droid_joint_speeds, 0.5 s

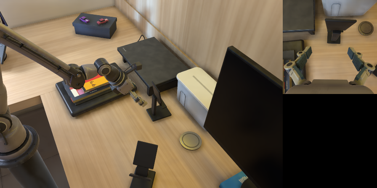R joints -1 17 144 -2 55 5, 496 -1 131, 57 -3 -82, -6 -100 -1, 106. Camera 174 -624 839, 33 62 -71, 89 -47 1

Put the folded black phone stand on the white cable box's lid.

[0.06, 0.18, -0.10, 0.01, 0.00, -0.02, 0.00]
